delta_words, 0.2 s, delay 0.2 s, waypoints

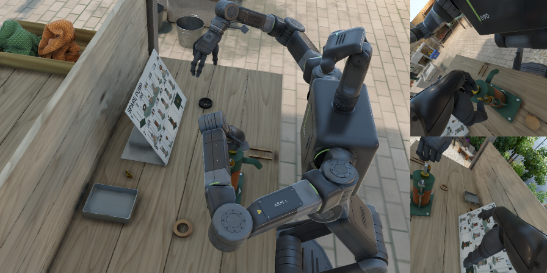R 54 895 1253, -5 100 -7, -65 -9 -76, 96, tips 15 -12 123, 24 103 125, 7 106 125, -10 40 66, -21 39 60. L 141 970 883, -3 100 0, -64 -2 -77, 15, tips 17 -25 106, 17 -68 108, 6 -44 78, -10 -40 66, -21 -39 59. Base. Camera 2000, 4 71 70, 100 -6 0

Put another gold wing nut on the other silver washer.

R right 0t500500500i499502499m500500500r500500499l500500499 L up 2 tipaway 0 open 1t500500500i500500500m500500497r500500500l500500499 B500500500
